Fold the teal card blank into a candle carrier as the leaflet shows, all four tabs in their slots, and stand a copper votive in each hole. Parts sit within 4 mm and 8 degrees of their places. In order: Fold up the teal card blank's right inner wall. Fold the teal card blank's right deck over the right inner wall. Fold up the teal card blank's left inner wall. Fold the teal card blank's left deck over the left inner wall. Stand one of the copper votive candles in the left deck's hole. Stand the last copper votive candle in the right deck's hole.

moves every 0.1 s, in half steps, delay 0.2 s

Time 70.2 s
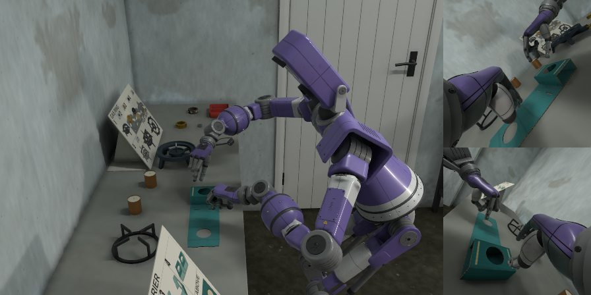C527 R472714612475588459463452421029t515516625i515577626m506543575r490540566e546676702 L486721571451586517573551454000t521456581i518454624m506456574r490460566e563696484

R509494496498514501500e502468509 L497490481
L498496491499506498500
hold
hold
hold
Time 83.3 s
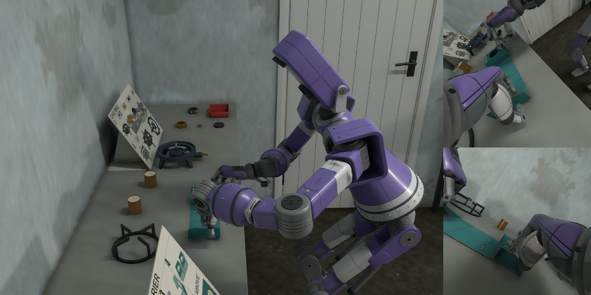C527 R488725607434575495425434496000t521544580i525546624m506544575r490540566e567722679 L486730547500599488503488401017t517476606i517431608m506456574r490460567e543672488

hold
hold
Ri502489495 L498502501
Ri501491496 L498504501
hold
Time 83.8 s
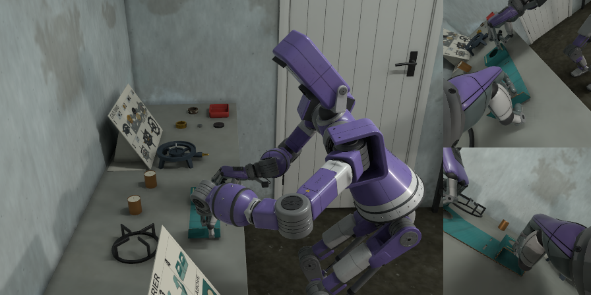C527 R488726606435575494425434496000t521544580i517548624m506544575r490540566e567723679 L486730547500599488503488401017t517475606i517431608m506456574r490460567e543672488

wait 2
Ri501491497 Lt501495500i501506499
hold
Ri501489496 Li501505500
Ri502487495 Li500505500
Lt500499500i500505500
